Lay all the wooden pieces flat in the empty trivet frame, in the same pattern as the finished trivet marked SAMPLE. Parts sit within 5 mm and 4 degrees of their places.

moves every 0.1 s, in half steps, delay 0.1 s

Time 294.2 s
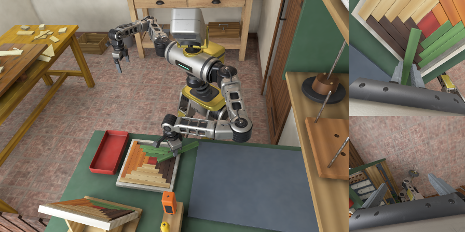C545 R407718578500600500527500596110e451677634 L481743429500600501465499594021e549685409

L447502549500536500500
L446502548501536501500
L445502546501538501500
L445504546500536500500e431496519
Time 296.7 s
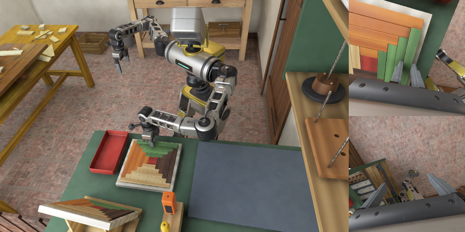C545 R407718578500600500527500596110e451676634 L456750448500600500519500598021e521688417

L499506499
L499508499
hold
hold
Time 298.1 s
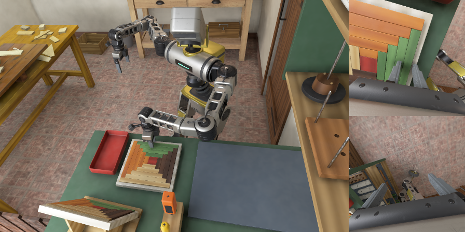C545 R407718578500600500527500596110e451676634 L456749448500600500519500598030e521688416

L500474500500500500516
L513468499
L526462496500500500523
L540450494
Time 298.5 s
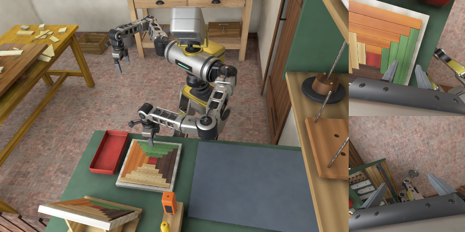C545 R407718578500600500527500596110e451676634 L459742447499600500519500598064e524685415

L552438489499500499516
L557434486
L560436487
L554436489
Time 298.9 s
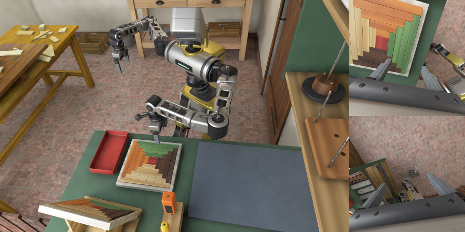C545 R407718578500600500527500596110e451676634 L471728444499600499519501598080e535678411

L549438492
L540450497
L531464499
L517482498
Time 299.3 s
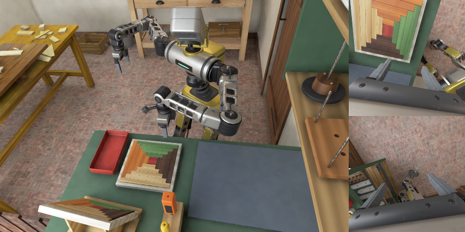C545 R407718578500600500527500596110e451676634 L480717443500600500519501598080e543673410

hold
hold
hold
hold
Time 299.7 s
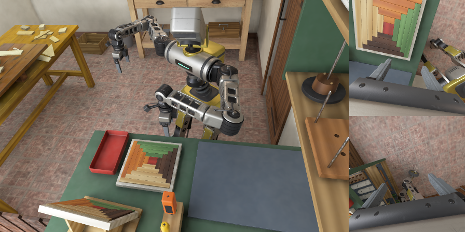C545 R407718578500600500527500596110e451676634 L481716443500600500519500598080e543673410

hold
hold
hold
hold
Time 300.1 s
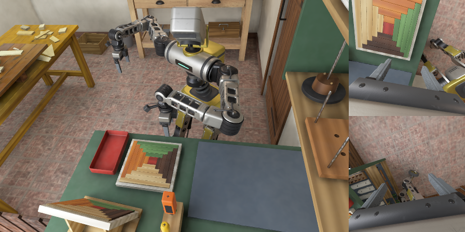C545 R407718578500600500527500596110e451676634 L481716443500600500519500598080e543673410

hold
hold
hold
hold
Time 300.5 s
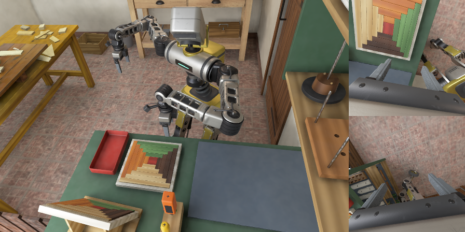C545 R407718578500600500527500596110e451676634 L481716443500600500519500598080e543673410

done
